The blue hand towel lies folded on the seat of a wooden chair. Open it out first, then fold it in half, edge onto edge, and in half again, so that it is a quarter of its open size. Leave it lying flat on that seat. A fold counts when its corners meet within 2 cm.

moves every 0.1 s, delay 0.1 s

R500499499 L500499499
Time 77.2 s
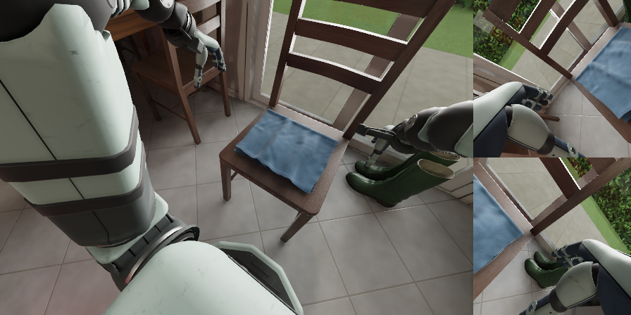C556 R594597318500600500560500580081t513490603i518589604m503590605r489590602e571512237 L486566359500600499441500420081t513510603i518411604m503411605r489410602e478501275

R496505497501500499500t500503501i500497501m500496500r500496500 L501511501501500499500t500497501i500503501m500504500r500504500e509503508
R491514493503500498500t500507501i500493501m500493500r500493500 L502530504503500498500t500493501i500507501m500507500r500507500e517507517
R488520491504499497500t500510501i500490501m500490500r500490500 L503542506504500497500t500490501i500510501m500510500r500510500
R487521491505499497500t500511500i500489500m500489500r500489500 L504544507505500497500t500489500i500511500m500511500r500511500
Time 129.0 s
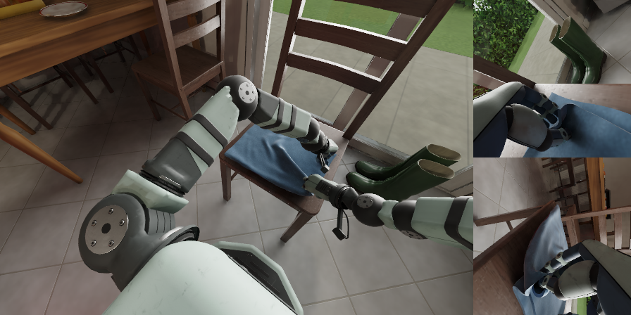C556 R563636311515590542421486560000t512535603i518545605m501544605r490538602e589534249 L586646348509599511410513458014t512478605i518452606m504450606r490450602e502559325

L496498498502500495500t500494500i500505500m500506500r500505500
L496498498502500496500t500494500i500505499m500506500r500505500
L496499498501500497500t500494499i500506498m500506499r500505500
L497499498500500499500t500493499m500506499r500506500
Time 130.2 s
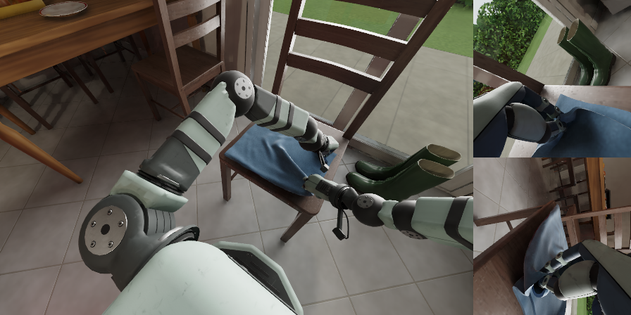C556 R563636311515590541421486560000t512535603i518545605m501544605r490538602e589534249 L587643350511598516412517455000t512467604i518457606m503461605r490462602e502557324

L511501509504495502500
L510503509504495502500i496525486
L509504508503496501500
L505503505m501512493
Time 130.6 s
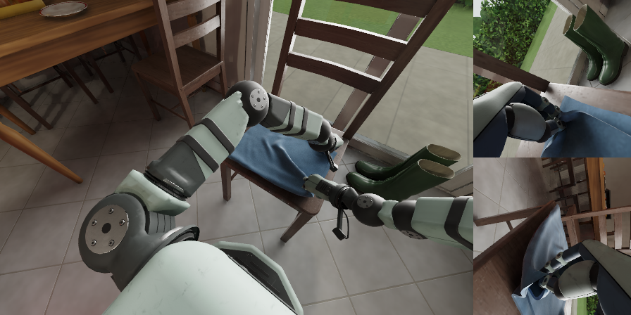C556 R563636311515590542421486560000t512535603i518545605m501544605r490538602e589534249 L591644354508597521415517451000t512466604i519457606m503461605r490462602e507559321

L501500502501499500500
hold
hold
hold
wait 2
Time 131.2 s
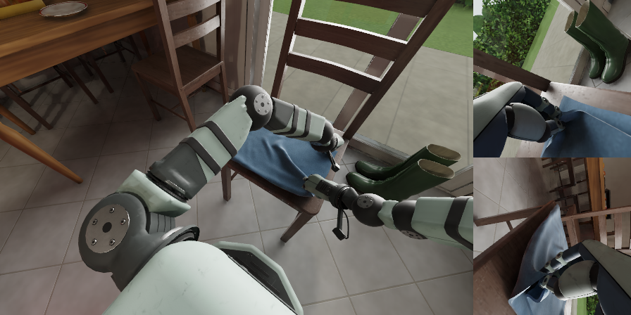C556 R563636311515590542421486560000t512535603i518545605m501544605r490538602e589534249 L592644355507597523415518450000t512466604i518457606m504461605r490462602e509561320

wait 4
L503496503502500501500
L507494507503499501500
L509495508504499501500
L510498509505499501500
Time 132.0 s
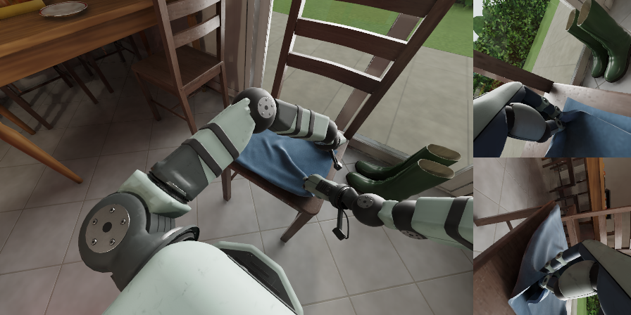C556 R562636311515590542421486560000t512535603i518545605m501544605r490538602e589534249 L594643357506597525416518450000t512466604i518457606m504461605r490462602e511562319

L510502509505499501500
L508504508505499501500
L504503505
L501500502
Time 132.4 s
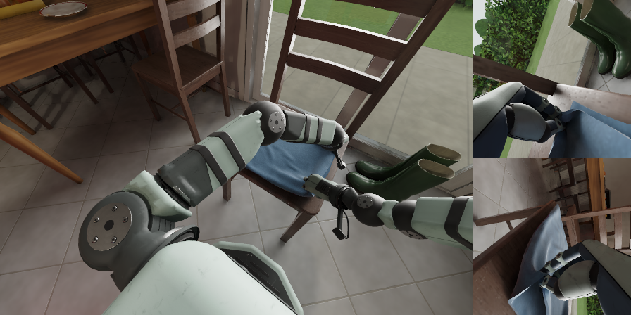C556 R562636311515590542421486560000t512535603i518545605m501544605r490538602e588534249 L598644361504595532416520450000t512466604i518457606m504461605r490462602e516566315

hold
hold
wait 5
R501504500497500502500
R502508500494499504500
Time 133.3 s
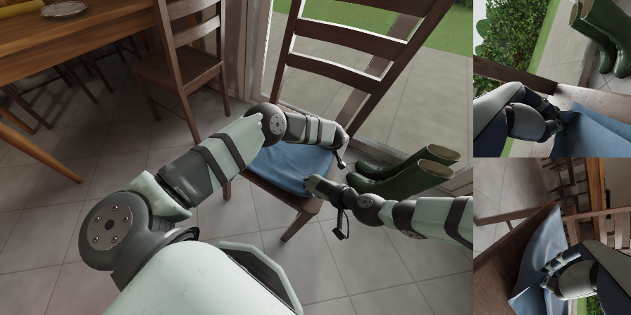C556 R562637311515590541421486560000t512535603i518545605m501544605r490538602e589534249 L598644361504595532416521450000t511466604i518457606m504461605r490462602e517567314

R503509500493499505500
R503509501493499505500
R503509501494499505500
R503509501494499504500i497477488
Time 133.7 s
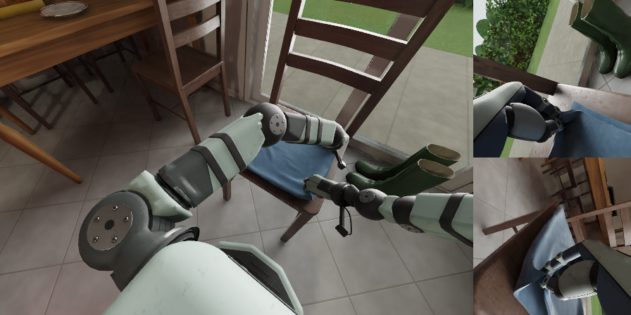C556 R564641311508594532421486560000t512535603i518545605m501544605r490538602e590537250 L598644361504595532416521450000t511466604i518457606m504461605r490462602e517567314

R503505500496499503500
hold
hold
Rt506535478
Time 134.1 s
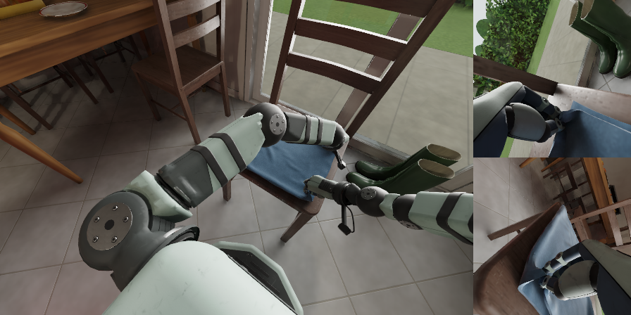C556 R564643311503596527421486560000t512535604i518545606m501544605r490538602e591540251 L598644361504595532416521450000t511466604i518457606m504461605r490462602e517567314

R499500500t506534479i497478488 Lt507465479
Rt504523488i498487493m503495496r499506501 L499501499t504476488i498514493m500503497r499494501
R499501500t502499499i499505499m502509500r499517501 L500502500t502501498i499493500m499485501r499483501
R500501499t501481501i499518500m502518500r499523500 L501502501501500502500t501519501i500481500m500477501r499477500
R501501499t502476501i500519500m501519500r500521499 L502501501503501504500t502523501i500480500m501478501r500479499
R502500498t501477501i500519499m502517499r501513499 L503501501504502505500t501522501i500481499m501485499r501488499
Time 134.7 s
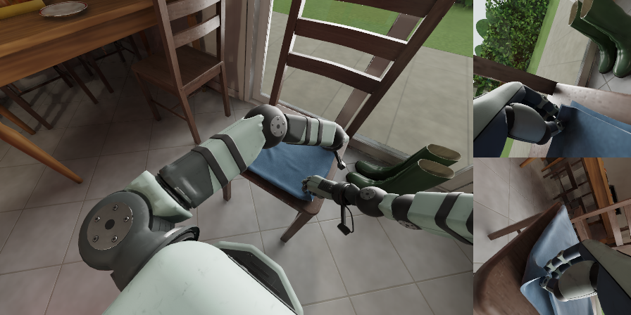C556 R564644311504596527421486560014t513528604i517555605m503556605r488556603e592541251 L598645361502594533415520451014t512473604i518447606m503445606r488444603e518569312

R502500498t500489500i500510499 L505500501504503505500t500510500i500491499r501494499
R503499497t500497500i500502500m500502500 L506500502505504505500t500502500i500497500
R504499497i500498501m499498501r500501500 L506500502507505505500
R504499496t500501500i500497501 L507499502508505505500i500501500r500499500
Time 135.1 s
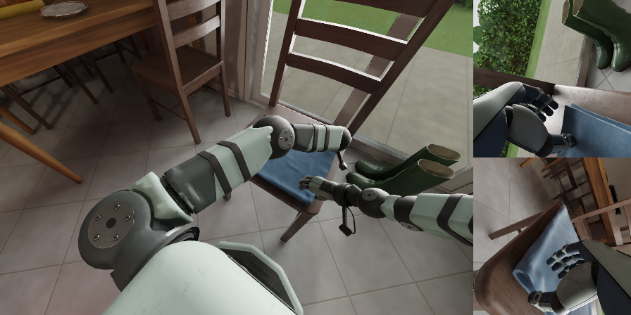C556 R566644310504596528421486560043t513513604i517568605m504568605r489565602e592541251 L601645363497591540411516457040t513487605i518434605m504435605r489435602e522573307

R504499496m500498500 L507498503508506504500
R504497496 L506498502508507503500
R504494497 L505496502507508502500
R503489498499500502500 L502490500505512503500
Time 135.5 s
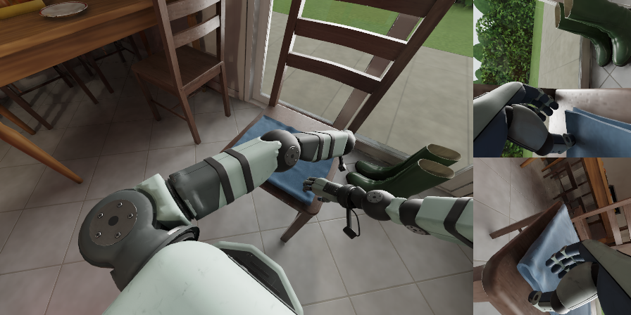C556 R568643308503596528421486560039t513513604i517565606m503565605r489565602e593540249 L604645364496586551407515467039t513487605i518435605m504435605r489435602e524577304

R502486498499500503500 L498484498503516504500
R501486499499499504500 L496483498502517505500
R500488500499499504500 L496486497501518505500
R499492500499500503500 L496491495501518505500
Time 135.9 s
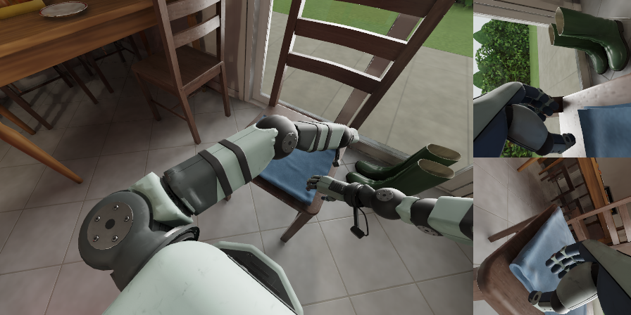C556 R569638308499596526421483559039t513513604i517565606m503565605r489565602e595537246 L605639364503583555401510490039t513486605i518435605m504435605r489435602e520567310

R499495500499500502500 L494493495502518505500
R498496501499499502500 L494495494503518504500
R497497501499499502500 L493496493503518504500
R496497502499500502500 L492497492503518504500e488494510
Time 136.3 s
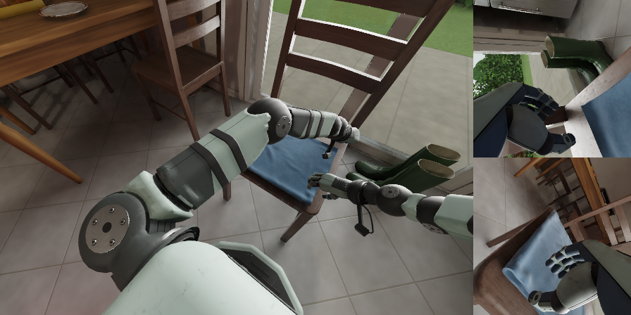C556 R568636308495597525422481559039t513513604i517565606m503565605r489565602e595537245 L603637362511582556401504514039t513486605i518435605m504435605r489435602e517562313

R495497502499500502500 L491496491504518503500e488494511
R493498503 L490497490505518503500e491493508
R493499503500500501500 L491498490504517503500e494494504
L494500493502511501500e497498502
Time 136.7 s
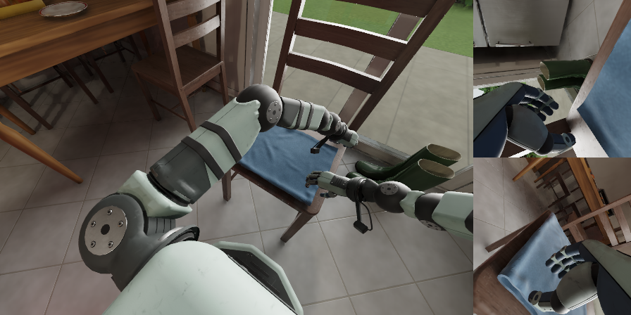C556 R566635309493597523422480559039t513513604i517565606m503565605r489565602e594537246 L600635358522579557409497540039t513486605i518435605m504435605r489435602e512557316

R498500500
L499499500500500500500
hold
R500500499t500502500i500498500m500499500r500499500 L500500499499499501500t500498500i500501500m500501500r500502500
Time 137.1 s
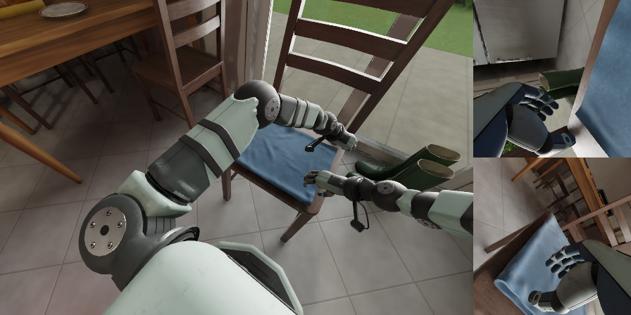C556 R565635310492597524422479559039t513513604i517565606m503565605r489565602e594537247 L599636357527579556413495549039t513486605i518435605m504435605r489435602e512557317

R501506499498499500500t500503500 L501505499495497503500t500496499
R503513498497499500500t500510499i500494499m500498500 L503512500490495505500t500490499i500505500m500502500
R503518498497500499500t500501500i500498500m500500501r500499500 L504518501489494505500t500499500i500500501m500499500
R502520498497500499500i500501500m500499500 L503519501491495504500t500502500i500500501m500501500
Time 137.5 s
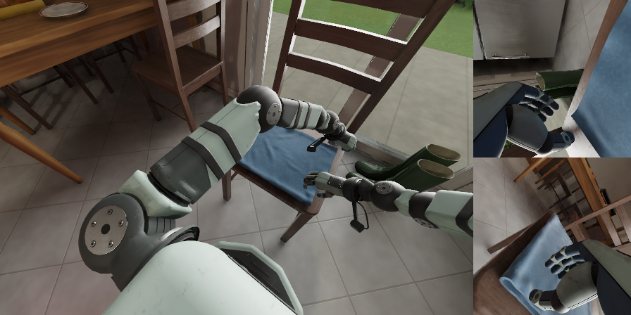C556 R566638309492597521422481559035t513516604i517563605m503564605r489564602e595540248 L599639357521584551411495546034t513483604i518437605m504436605r489436602e513561316

R500515499i500502500 L502514501i500499500
R500509499 L501509501
R500506500 L500506500
R500506500 L500506500500500500500
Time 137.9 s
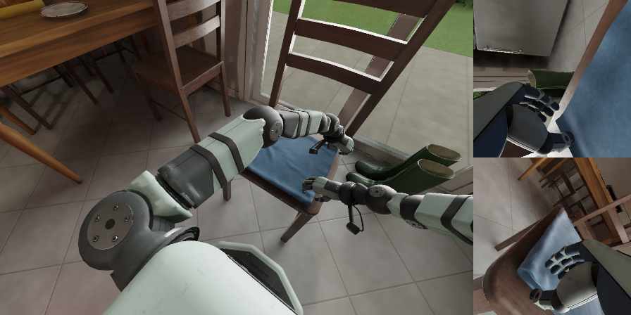C556 R566645308492598518422483560035t513516604i517563605m503563605r489564602e595544250 L600646357516588545410495543035t513484604i518437606m504436605r489436602e516570315

R499504500
Rt499500500 L499501500
L499500500
hold
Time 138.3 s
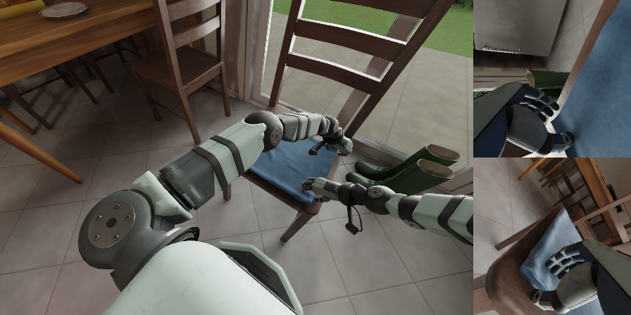C556 R566646309493598519422483560035t513516604i517563605m503563605r489564602e595545251 L601647357516588544410495543035t513485604i518437605m504437605r489436602e516573315

Rt499501500i500499500m500499500r500498500 Lt500499500i500502500m500501500r500502500
R499502500499500498500t500504500i500496500m500495500r500495500 L499501500t500495500i500505500m500504500r500505500
R499500500497500497500r500495500e496497501 L499502500i500505500
R498499501i500496500m500495500r500495500 L497501500i500505500m500504500r500505500
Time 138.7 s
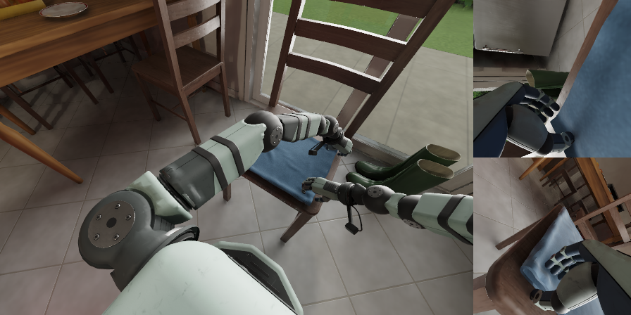C556 R566646309495598517421486560032t513517604i517561605m503561605r489561602e594544251 L601648357516588545410495543031t513483604i517439605m504439605r489439602e516573315

R497499502501500500500t500503500i500495500m500495500r500495500 L495501501t500496500i500506500m500504500r500505500
R497499502502500501500t500503500m500495500r500495500 L495501501i500506500m500504500r500505500
R497500501501500502500i500495500m500495500r500495500 L495501501500500501500t500497501i500506500m500504501r500505500
R497500501501500502500t500503500i500495500m500495500r500495500 L495501501t500497500i500506499m500504500r500505500
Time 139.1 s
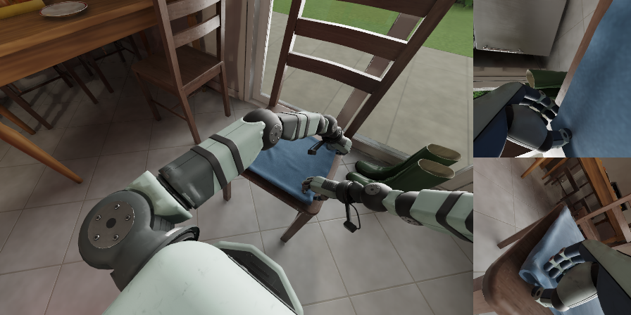C556 R566645309495598517421486560024t513520604i517557605m503556605r489556602e594544251 L600647358516588545410495543023t512479604i517444606m504443605r489445602e516572316

R497499501502500502500t500503500i500495500m500495500r500495500 L495501501t500496500i500506500m500505500r500505500
R497499502t500503500i500495500m500495500r500495500 L495500501t500495500i500506500m500505500r500505500
R497499502t500504500i500495500m500495500r500495500 L495500501500500499500m500505500r500505500
R497499502499500499500t500504500i500495500m500495500r500494500 L495500501499500498500t501496500i500507500m500505500r500505500
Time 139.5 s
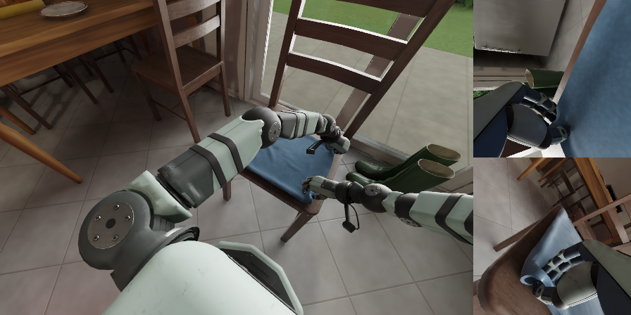C556 R564645310492598519422482560016t513523604i517551605m503550605r489550602e595545251 L599647358515588544410494543013t512474604i517450606m504448605r489450602e515571316

R497499502498500497500t500504500i500495500m500495500r500494500 L496499501499500498500t501495500i500507500m500505500r500505500
R496499502498500497500t500505500i500494500m500494500r500494500 L496499501499500497500t501495500i500508499m500505500r500505500
R496498501498500497500t500505500i500494500m500494500r500494500 L496499501499500497500t501494500i500509498m500505500r500505500
R497499500498500497500t500506500i500494499m500494499r500495500 L497499501499500497500t501493499m500506499r500505500
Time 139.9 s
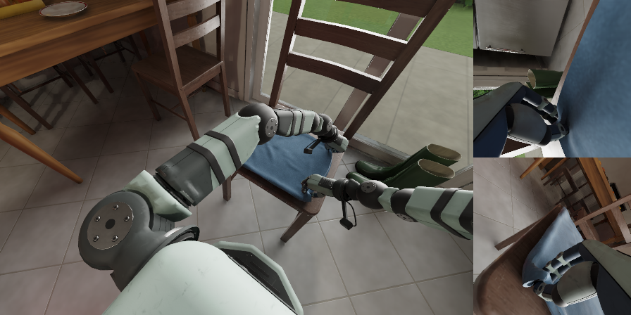C556 R563645311495599517421486560007t513526605i517546606m503544606r489542603e592543253 L597647359519588543410499543005t512472605i518454606m504454606r489457602e512569319

R498499500498500498500t500507500i500493498m500494499 L498499500499500497500t501497499i500503499m500506499r500504500
R499499500499500499500t500510498i500493498m500495498 Lm500506499
R500499500t502526490i499486494m501491495 L499498500t501489497i499506498m500502498
R500495500t505539479i497479488m502486492 L498494500t503474490i498514494m500506496
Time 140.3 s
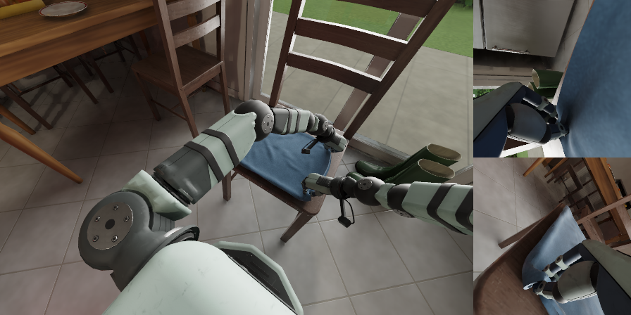C556 R563645311498599514421490560003t513526606i518541605m503542607r489539603e590542253 L597647359522588542409502543003t512472605i518455606m504458606r489461602e511569319

R499489500t505542476i497476487m502485492 L498489500t505462480i498522489m501509493
R498484500m502486492 L498483500t507460476i499525487m501512493
R498481500 L497480500
R497477501 L497477501i499525487
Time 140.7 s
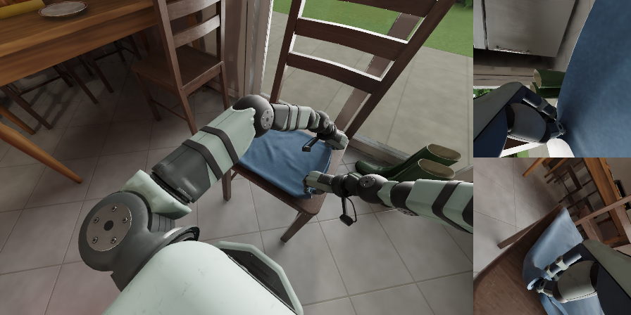C556 R562641312498599515421490560000t513528605i518540605m503540606r489538603e589539252 L596643359521588542409502542000t511469605i516456606m502457605r489462602e510565320

R496476501i496477486 L497477501
R498485500 L497484500
R499495500m502487492
hold
